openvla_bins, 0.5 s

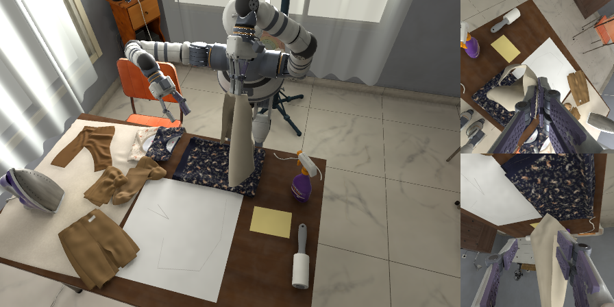R -201 -154 1172, 52 85 11, 70 -50 50, 59. L 22 -196 908, -11 93 34, -80 12 -58, 2. Camera 1064, -3 -62 -78

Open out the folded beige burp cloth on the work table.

135 149 135 118 141 91 126 121 141 116 114 194 152 0
